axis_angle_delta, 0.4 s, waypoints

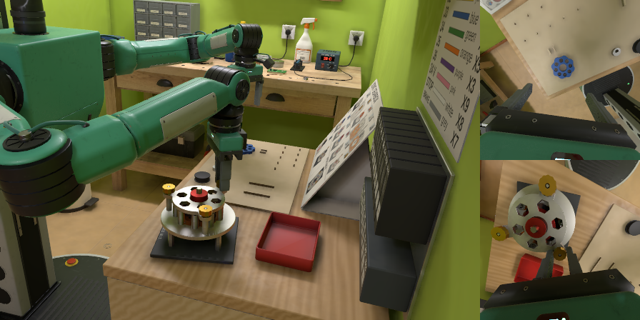R 590 -145 116, 0 0 -100, -50 86 0, 27. L 534 321 158, 0 0 -100, -64 -77 0, 110. Camera 766 -878 503, -17 90 -41, 98 21 6

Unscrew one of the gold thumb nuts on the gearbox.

right position: 0.1 0.0 0.0; rotation: 0.40 0.88 0.23 0.2; gripper: 1.9
left position: 0.0 0.0 0.0
